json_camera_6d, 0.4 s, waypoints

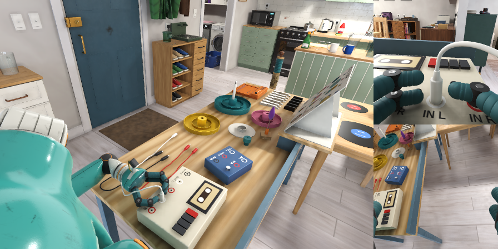R 244 139 125, 32 13 94, 80 50 -34, 126, tips 0 -75 146, 12 74 147, -12 74 147. L -73 220 650, 86 35 -36, -50 46 -73, 25, tips 0 22 129, 12 -20 130, -12 -20 131. Base. Camera 607, 4 -85 -52
{"right": {"position": [0.244, 0.139, 0.125], "rotation": [0.513, -0.856, -0.053, 0.797, 0.499, -0.341], "gripper": 0.126, "thumb": [0.000, -0.075, 0.146], "index": [0.012, 0.074, 0.147], "middle": [-0.012, 0.074, 0.147]}, "left": {"position": [-0.073, 0.220, 0.650], "rotation": [0.091, -0.813, -0.575, -0.500, 0.462, -0.732], "gripper": 0.025, "thumb": [0.000, 0.022, 0.129], "index": [0.012, -0.020, 0.130], "middle": [-0.012, -0.020, 0.131]}, "base": [0.000, 0.000, 0.000]}

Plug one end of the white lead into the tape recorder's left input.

{"right": {"position": [0.244, 0.139, 0.126], "rotation": [0.514, -0.856, -0.052, 0.797, 0.499, -0.341], "gripper": 0.126, "thumb": [0.000, -0.075, 0.146], "index": [0.012, 0.074, 0.147], "middle": [-0.012, 0.074, 0.147]}, "left": {"position": [-0.092, 0.206, 0.655], "rotation": [0.091, -0.813, -0.575, -0.500, 0.462, -0.732], "gripper": 0.024, "thumb": [0.000, 0.021, 0.130], "index": [0.012, -0.020, 0.130], "middle": [-0.012, -0.021, 0.131]}, "base": [0.000, 0.000, 0.000]}
